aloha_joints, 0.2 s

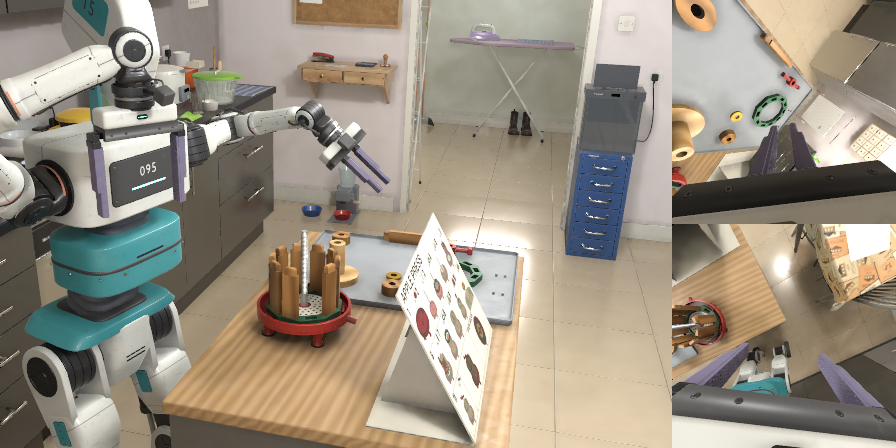R joints 143 45 -102 96 -49 112 -105, 360 -230 1260, 0 0 -100, -34 -94 0, 128. L joints 104 115 -89 122 -106 58 -20, 422 559 1097, 75 18 -64, 26 81 53, 22. Torso joints 387. Base. Camera 1248 -1099 1679, -47 81 -35, 86 51 2
[1.822, 2.011, -1.554, 2.135, -1.857, 1.013, -0.342, 0.17, 2.505, 0.787, -1.779, 1.681, -0.854, 1.949, -1.827, 1.00, 0.387, 0.000, 0.000, 0.000]

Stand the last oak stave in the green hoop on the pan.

[1.823, 2.107, -1.648, 2.100, -1.846, 0.898, -0.226, 0.17, 2.506, 0.784, -1.778, 1.675, -0.853, 1.952, -1.828, 1.00, 0.385, 0.000, 0.000, 0.000]
